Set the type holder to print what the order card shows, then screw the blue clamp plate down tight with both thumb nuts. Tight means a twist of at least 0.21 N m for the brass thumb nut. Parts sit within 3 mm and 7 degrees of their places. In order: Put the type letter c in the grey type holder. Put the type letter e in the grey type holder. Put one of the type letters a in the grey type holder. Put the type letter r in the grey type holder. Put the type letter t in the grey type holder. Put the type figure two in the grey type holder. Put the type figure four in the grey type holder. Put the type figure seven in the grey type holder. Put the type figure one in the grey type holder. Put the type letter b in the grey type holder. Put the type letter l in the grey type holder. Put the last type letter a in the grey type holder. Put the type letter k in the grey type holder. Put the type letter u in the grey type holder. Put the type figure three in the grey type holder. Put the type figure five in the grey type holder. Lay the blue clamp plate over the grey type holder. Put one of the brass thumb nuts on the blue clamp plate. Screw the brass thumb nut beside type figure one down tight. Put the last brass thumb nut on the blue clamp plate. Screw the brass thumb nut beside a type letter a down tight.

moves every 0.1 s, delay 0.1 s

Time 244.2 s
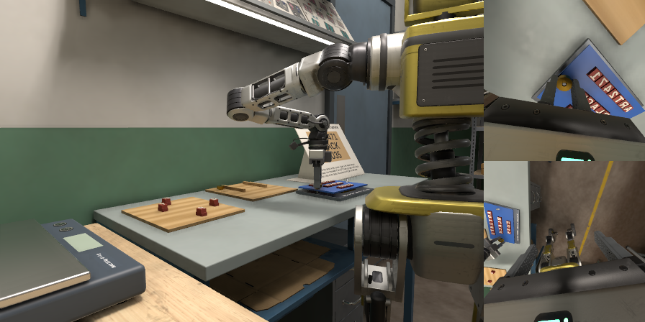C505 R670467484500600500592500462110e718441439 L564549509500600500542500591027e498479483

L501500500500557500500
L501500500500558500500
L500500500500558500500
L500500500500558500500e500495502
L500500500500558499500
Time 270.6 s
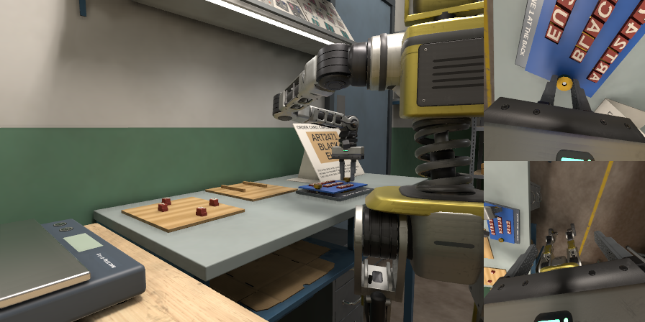C505 R670467484500600500592500462110e718441439 L600549540500600500425500566027e536479510

L500500500500513501500e501495501
L500500500500504500500
hold
hold
L500500500500500500515
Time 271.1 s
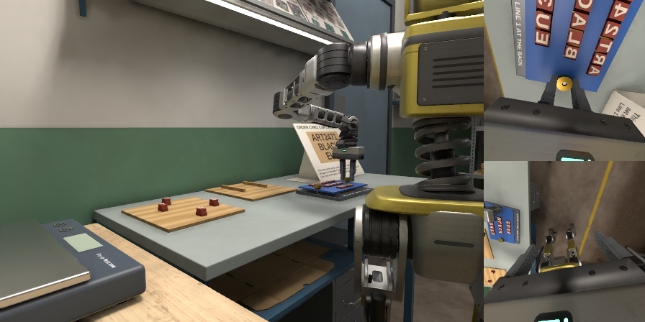C505 R670467484500600500592500462110e718441439 L600549540500600500437500577027e536478510

L500500500500500500510
hold
hold
L500500500500498500500
L500500500500490500500
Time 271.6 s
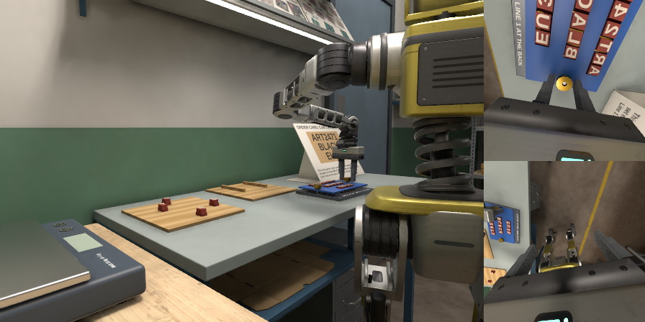C505 R670467484500600500592500462110e718441439 L600548540500600500436500577037e536478510

L500500500500480500500
L500500500500465500500
L500500500500452500500
L500500500500445500500
L500500500500443500500
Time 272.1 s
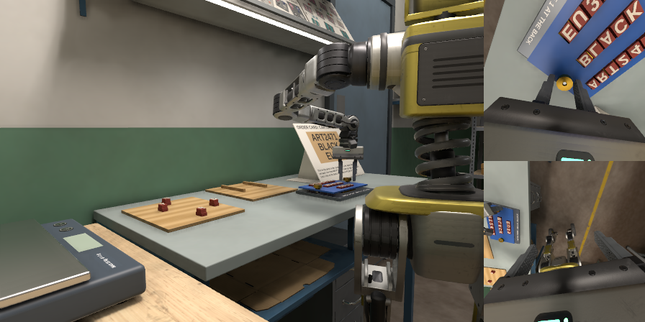C505 R670467484500600500592500462110e718441439 L600548540500600500404500527037e536479510

L500500500500442500500
L500500500500442500500
L500501499500442500500
L500500500500442500500
L500500500501442500500
